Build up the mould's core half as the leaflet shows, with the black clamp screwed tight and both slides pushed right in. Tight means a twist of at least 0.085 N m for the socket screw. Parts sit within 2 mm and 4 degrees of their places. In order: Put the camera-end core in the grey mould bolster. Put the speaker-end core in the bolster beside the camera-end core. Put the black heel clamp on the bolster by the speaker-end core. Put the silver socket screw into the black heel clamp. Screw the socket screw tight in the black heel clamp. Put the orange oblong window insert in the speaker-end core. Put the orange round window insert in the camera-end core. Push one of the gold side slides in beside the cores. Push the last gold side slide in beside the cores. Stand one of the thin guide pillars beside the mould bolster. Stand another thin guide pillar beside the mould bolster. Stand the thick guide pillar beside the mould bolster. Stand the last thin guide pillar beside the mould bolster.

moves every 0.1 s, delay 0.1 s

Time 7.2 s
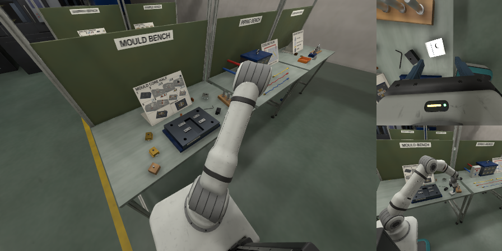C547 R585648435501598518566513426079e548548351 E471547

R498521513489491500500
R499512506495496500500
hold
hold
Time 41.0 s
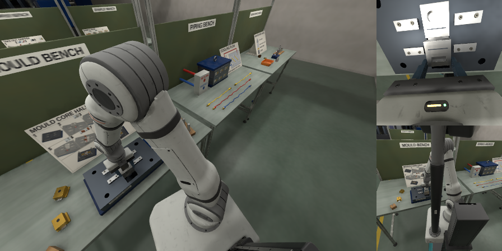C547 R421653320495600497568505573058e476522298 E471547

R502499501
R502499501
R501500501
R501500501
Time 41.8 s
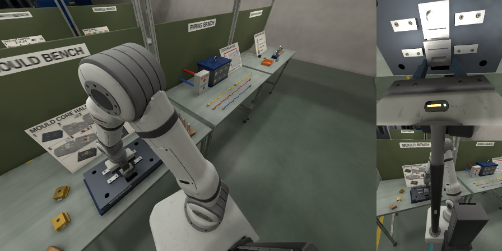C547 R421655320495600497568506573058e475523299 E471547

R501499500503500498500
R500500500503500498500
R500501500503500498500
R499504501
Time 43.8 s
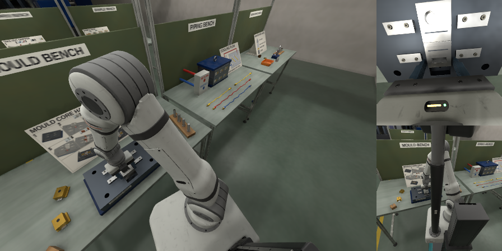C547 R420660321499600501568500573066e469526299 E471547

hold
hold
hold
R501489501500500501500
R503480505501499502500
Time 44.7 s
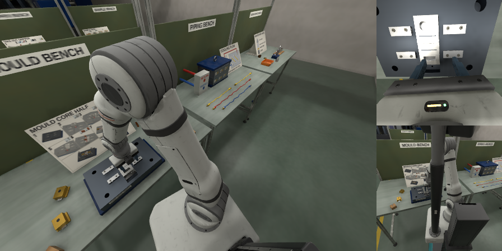C547 R424651329487599507562502578066e480521298 E471547

R524496545511491507500
R526498547511491504500
R528500547510490500500
R529502546508490497500
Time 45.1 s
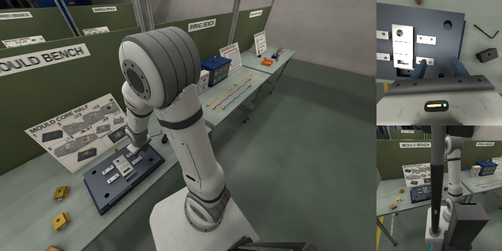C547 R434650348476595519551496586066e489518302 E471547

R529505546504491493500
R529507545501491491500
R529510543497490489500
R529512540493490488500
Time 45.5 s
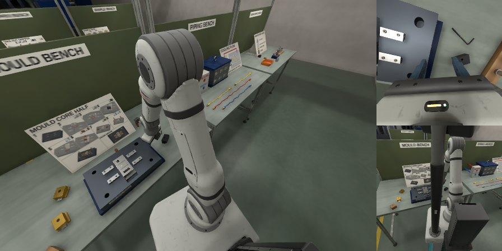C547 R446652367482596521538487592066e491520311 E471547

R527514537490491488500
R524516532489493489500
R517518522491495492500
R511518514493496495500
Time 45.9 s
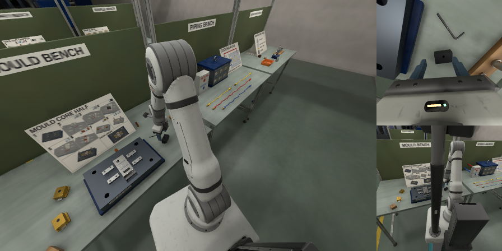C547 R457658382497600505525496597066e489527326 E471547

R505511506
R502504502
hold
hold
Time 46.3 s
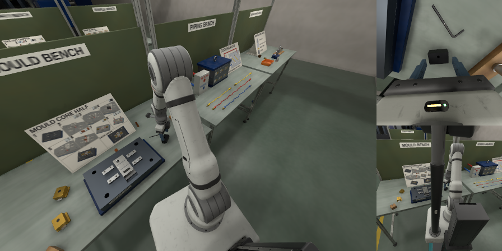C547 R459662385500600501522500598066e487532333 E471547

hold
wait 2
R500500500500500500509
hold
hold
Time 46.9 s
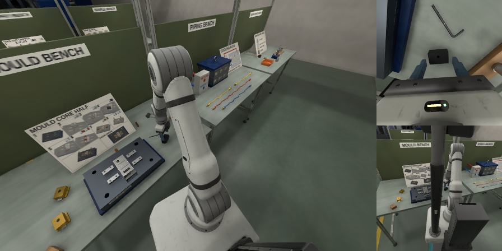C547 R459662385500600501522499598066e487532333 E471547

hold
hold
hold
R500503499
R500511499
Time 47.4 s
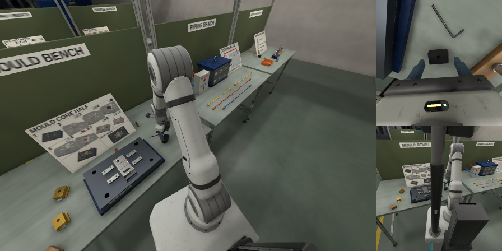C547 R459662385500600501522499598075e487532333 E471547

R500516499
R500516499
R500511499
hold
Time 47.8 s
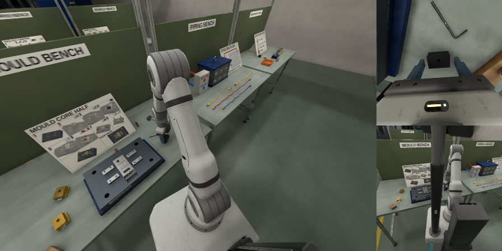C547 R459668384500600501522500598075e485534335 E471547

hold
hold
R501500500500500500460
R500500500500500500460
R500500500500500500460
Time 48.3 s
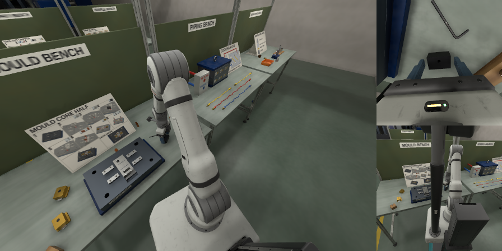C547 R459669384500600501522499598073e485535336 E471547

R500499500500500500460
R500499500500500500460
R500499500500500500490
R500499500500500500490
R500499500500500500490
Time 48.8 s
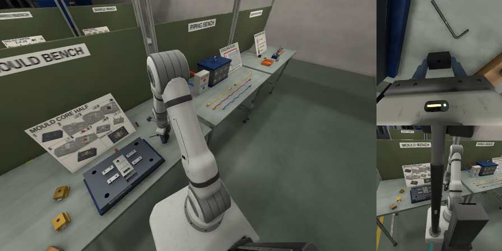C547 R459669384500600501522500598058e485535336 E471547

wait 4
R499487498500497500500
R497475495500494500500
R493468486500485501500
R489467477501475501500
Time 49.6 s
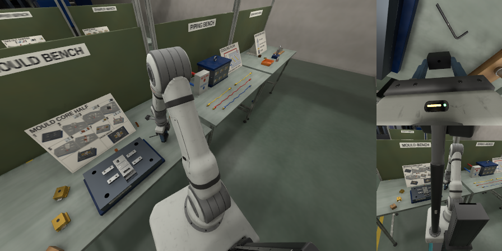C547 R458663383499600501516499599058e486532333 E471547

R487471473501470501500
R486477472501469501500
R486482472500470501500
R486484472500470501500
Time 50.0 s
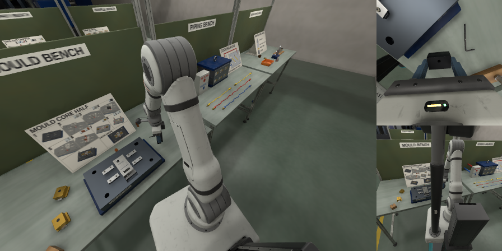C547 R453652371498600501472498596058e488525321 E471547

R486486472501470501500
R486488472501469501500
R486489472501469501500
R486489472501470501500
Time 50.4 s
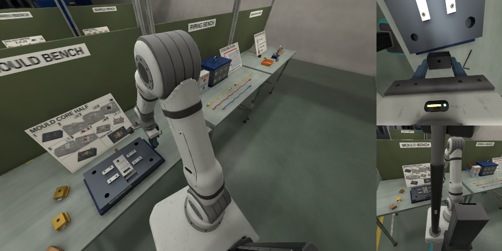C547 R447647359496600501433497574058e490521312 E471547

R486490472502470501500
R486492472502470501500
R486493473502470501500
R486493473501470501500
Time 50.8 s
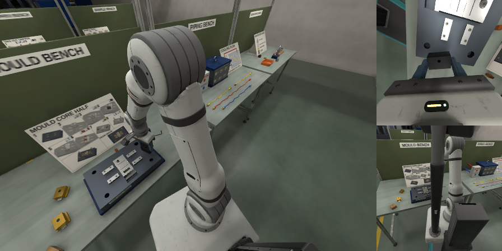C547 R441644347495600502408494538058e491518304 E471547

R486494472501469501500
R486496472502469501500
R486497472502470501500
R487498472502470501500
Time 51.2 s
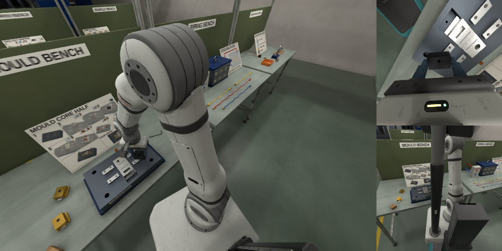C547 R435642336493600502400493493058e491517298 E471547

R486500473502470501500
R486502473503470501500
R486507472503470501500
R488511473502471501500
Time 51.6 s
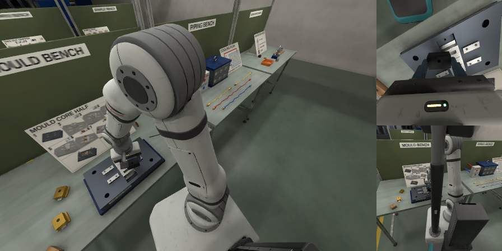C547 R429643324491600503413494450058e490516294 E471547

R490517479502477501500
R493519487501485501500
R497513494500493500500
hold
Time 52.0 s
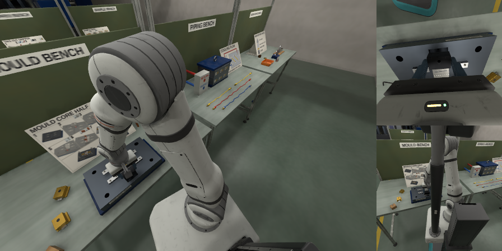C547 R425651316490599502432494427058e484518293 E471547

hold
hold
hold
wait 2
R501501499
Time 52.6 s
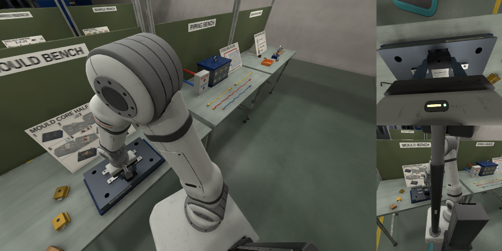C547 R425651316490599502432494427058e483519294 E471547

R500504499
R500505500500500499500
R500504500
R502501500
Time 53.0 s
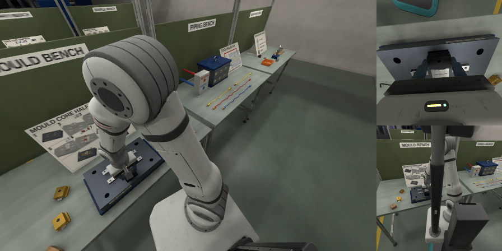C547 R425653316491600502432495427058e481519294 E471547

R504500500
R503501500
R501502500
hold
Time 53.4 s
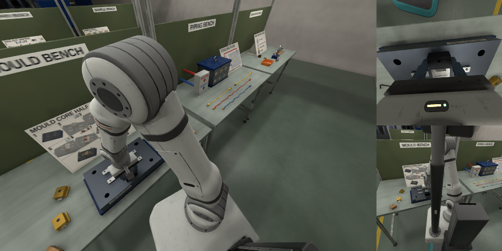C547 R426655316490599502432495427058e480520295 E471547

R501500501500500500500
hold
hold
hold
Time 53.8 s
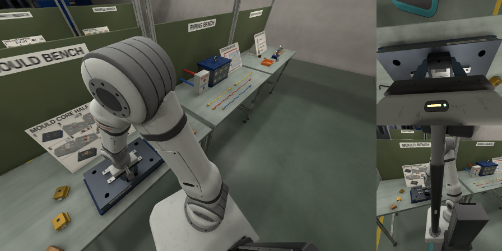C547 R426655316490599502432494427058e480520295 E471547

R501499500500500498500
R500500501500500497500
R500501501500500497500
R500501501500500497500
R500500500499500497500
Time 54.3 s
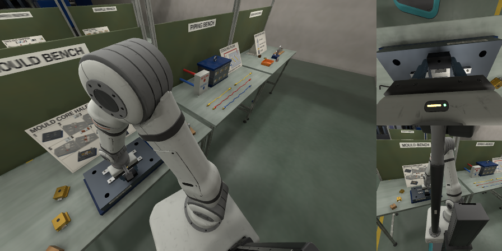C547 R425656316493600501432496427058e478521295 E471547

R499500500499500496500
R499501501499500497500
R499501500500500497500
R499504500500500498500
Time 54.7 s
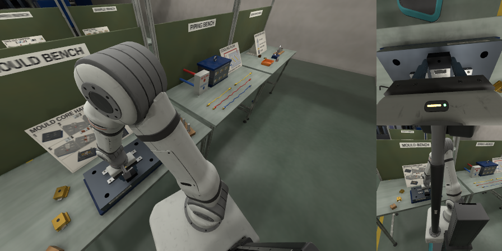C547 R425657316498600500432499427058e476522296 E471547

R500507500
R500507500
R500504500
R500501500500500500500
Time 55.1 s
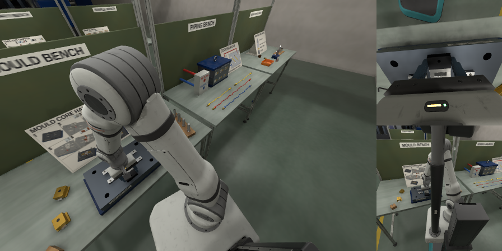C547 R425659316500600500432500427058e473523297 E471547

R500500500
hold
hold
R500500500500500500512
hold
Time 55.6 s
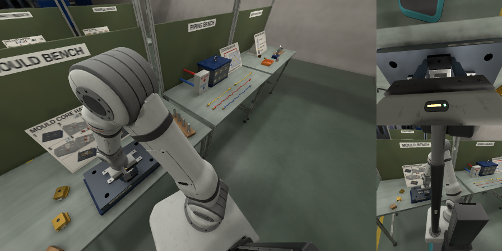C547 R425660316500600500432500427058e472524297 E471547

hold
hold
hold
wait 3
R498489497500500501500
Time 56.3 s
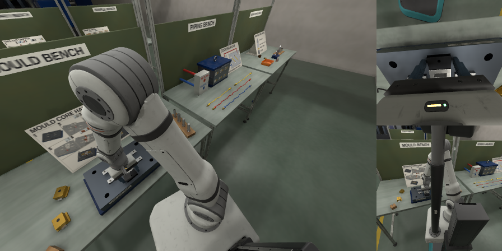C547 R425660316500600500432500427070e472524297 E471547

R493479493501501503500
R483476482503502509500
R472480470504502514500
R465485462503502516500
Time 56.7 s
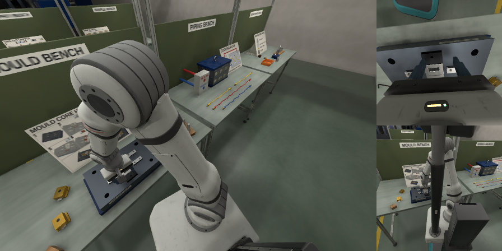C547 R420653311491600503431496428070e477521293 E471547

R463489459501502517500
R463492459498502516500
R463494458497502513500
R464497457496502510500
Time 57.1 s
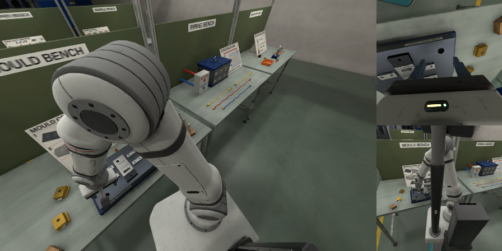C547 R404648293469595504431480430070e479519285 E471547

R464499456495502507500
R465501456495502503500
R466502456495502499500
R467504456496502495500
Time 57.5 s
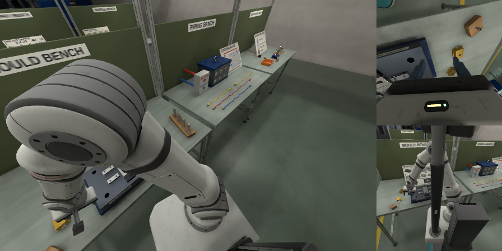C547 R390648275462593499431471434070e473522279 E471547

R468505456496502492500
R469508457498502488500
R471510459499502485500
R473513462501502484500
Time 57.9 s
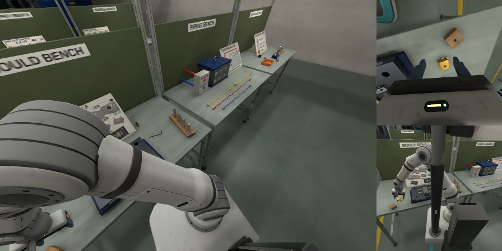C547 R376650256476597497425479437070e460529271 E471547

R477515466502502484500
R483518475503502487500
R489518484502501491500
R495511493
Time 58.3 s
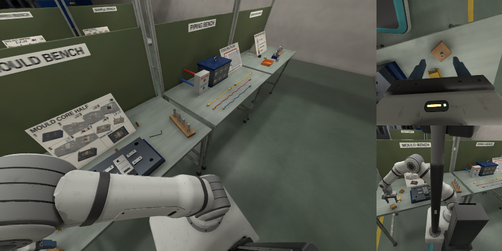C546 R368657244497600501421498439070e445544262 E471547

R499503498500500499500
hold
hold
hold
hold
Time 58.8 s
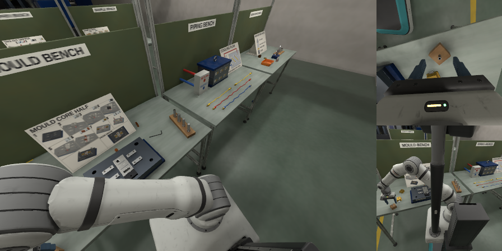C547 R367659243499600501421500439070e442548261 E471547

hold
R500506499500500500460
R500512499500500500460
R500514499500500500460
R500511500
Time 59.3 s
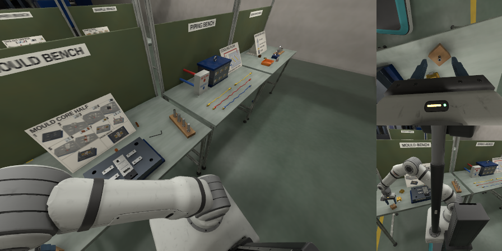C547 R367661242499600501421500439058e441549260 E471547

R500506500
R500502500
hold
hold
